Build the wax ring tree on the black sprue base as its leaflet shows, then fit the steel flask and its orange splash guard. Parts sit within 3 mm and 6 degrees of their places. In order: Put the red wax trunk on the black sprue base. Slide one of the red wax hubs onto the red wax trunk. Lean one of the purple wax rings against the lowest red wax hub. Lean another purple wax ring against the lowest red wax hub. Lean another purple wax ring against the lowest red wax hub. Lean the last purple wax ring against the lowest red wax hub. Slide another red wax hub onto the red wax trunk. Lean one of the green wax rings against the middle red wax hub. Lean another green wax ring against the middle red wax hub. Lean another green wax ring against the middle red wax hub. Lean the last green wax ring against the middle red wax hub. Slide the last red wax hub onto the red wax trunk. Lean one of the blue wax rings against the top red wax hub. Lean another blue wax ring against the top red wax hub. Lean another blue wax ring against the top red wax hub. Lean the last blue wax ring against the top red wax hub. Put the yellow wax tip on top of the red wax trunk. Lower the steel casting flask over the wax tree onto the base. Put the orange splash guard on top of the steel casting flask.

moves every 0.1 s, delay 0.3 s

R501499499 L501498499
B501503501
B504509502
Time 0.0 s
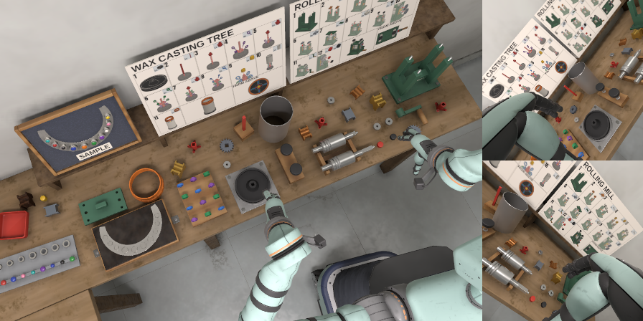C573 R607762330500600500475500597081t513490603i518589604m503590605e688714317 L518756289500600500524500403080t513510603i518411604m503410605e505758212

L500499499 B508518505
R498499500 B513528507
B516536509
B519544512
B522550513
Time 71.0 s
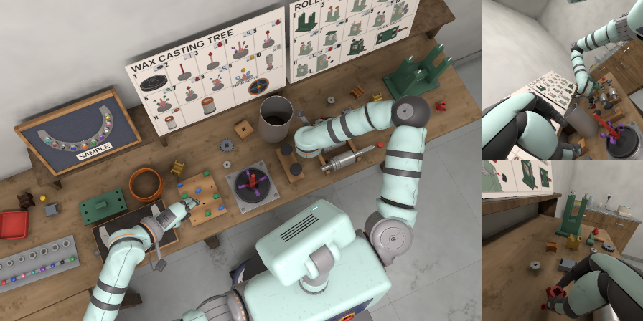C573 R561816375485585551596500528005t513528605i513554605m506537558e602736347 L466770295539587531440550437018t513482605i512440605m506463562e413767203

R461465463500488500500
R460467462500489500500
R459468461500489500500
R459470460499489500500
R458473460499489500500
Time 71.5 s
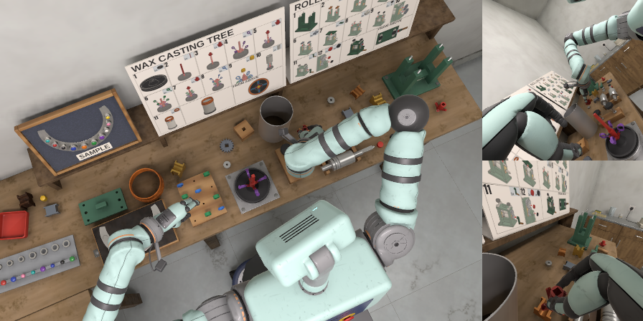C573 R542797357475585547588499548005t513528605i513554605m506537556e591722340 L466770295539587531440550437018t513482605i512440605m506463562e413767203

R458475460500488501500
R459479460500487501500
R461484462499487500500
R466493467499486500500
R474503474500485501500
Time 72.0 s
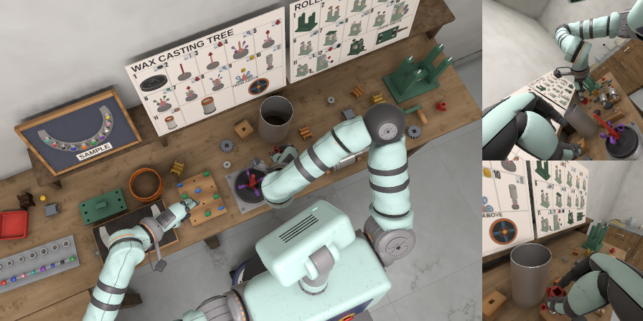C573 R518783335465585541575499566005t513528605i513554605m506537556e573713330 L466770295539587531440550437018t513482605i512440605m506463562e413767203

R486511485500488501500
R496514494499493501500
R500509499
hold
hold
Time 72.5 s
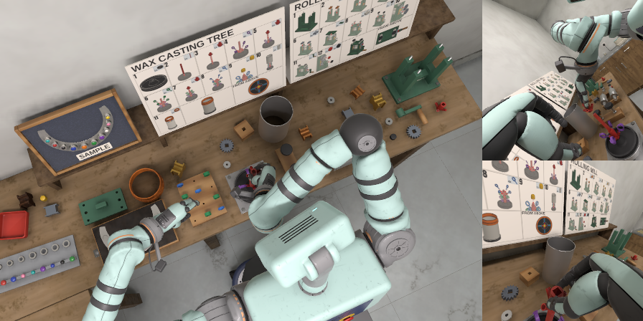C573 R506786323458585532559499581005t513528605i513554605m506537556e563714326 L466770295539587531440550437018t513482605i512440605m506463562e413767203

hold
hold
R502500500499501501500
R503502500499502502500
R503504500
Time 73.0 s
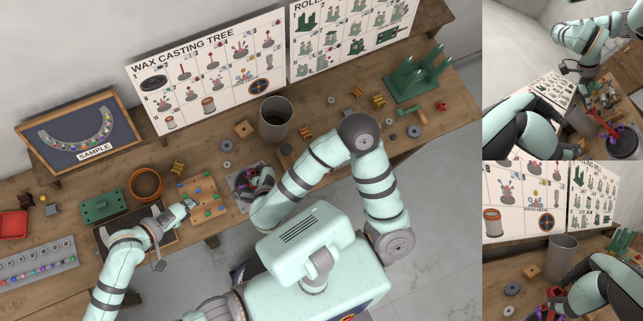C573 R506786323457585531559500581005t513528605i513554605m506537556e562715327 L466770295539586531440550437018t513482605i512440605m506463562e413767203

R502505499
R501508499
R501512500e493512507
R501516500499500501500
R501520500
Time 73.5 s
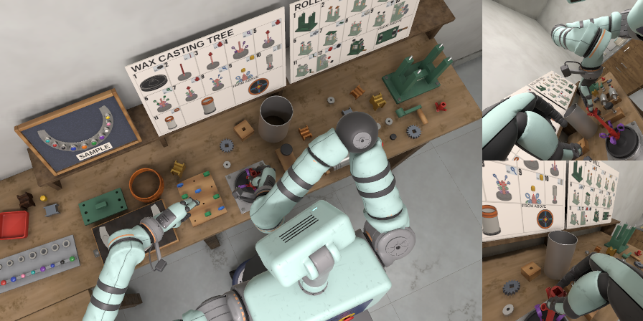C573 R507790323457584531560501580005t513528605i513554605m506537556e561717328 L466770295539587531440550437018t513482605i512440605m506463562e413767203

R502521500
R502521500
R502518499500501500500t502507498m500500499
R502515499
R502511500
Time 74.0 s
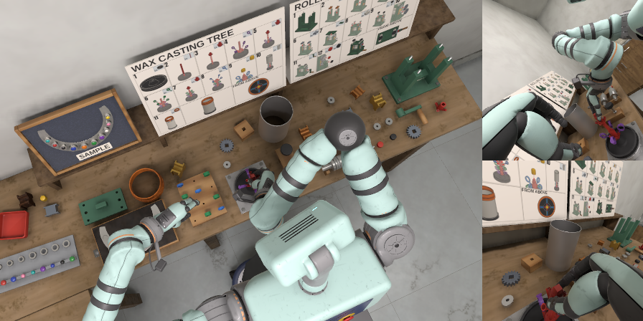C573 R506801324456584531560502580005t513528605i513554605m506537556e556725331 L466770295539587531440550437018t513482605i512440605m506463562e413767203

R502508500
hold
R501500499
hold
hold
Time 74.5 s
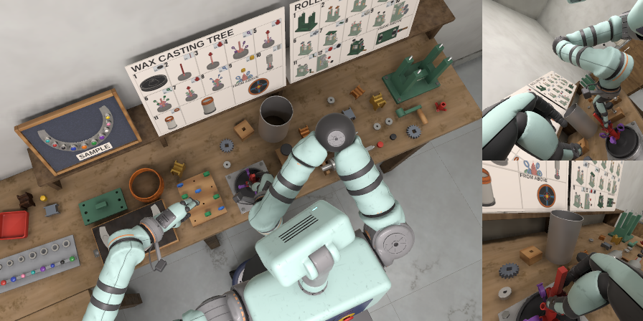C573 R507807324456584531561502579005t514528605i513553605m506537555e553729332 L466770295539587531440550437018t513482605i512440605m506463562e413767203

R501499500500497500500
R502499500501494499500
hold
R501498499501499500500
Rt499507498
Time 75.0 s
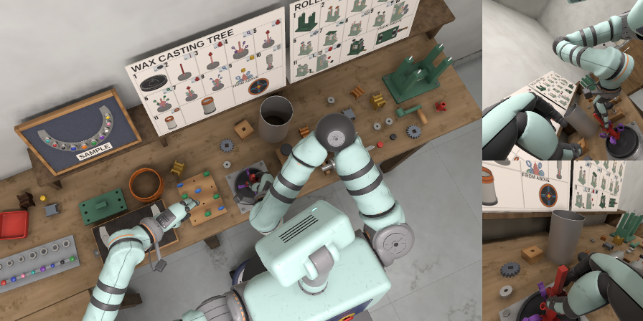C573 R507808324456585529557501582005t514528605i513553605m506537555e553728332 L466770295539587531440550437018t513482605i512440605m506463562e413767203

hold
Rt499506499i500495499
Rt501502500i500498500
Rt501500500i500501500
Rt501499500
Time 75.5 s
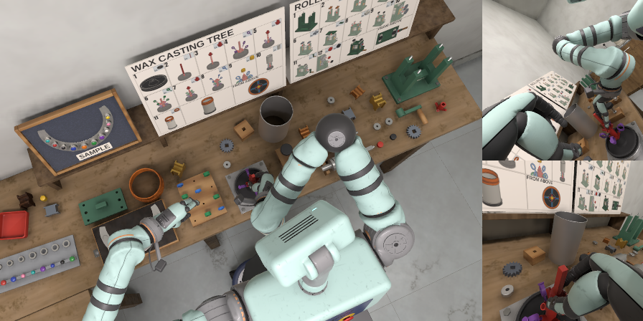C573 R507807324455584530556501583006t513527605i513554606m506537555e553728332 L466770295539587531440550437018t513482605i512440605m506463562e413767203

Rt500498500i500502500
Rt500497500i500502500
Rt500493500i500505500m500500501
Rt500493499m500500504
Rm500500505
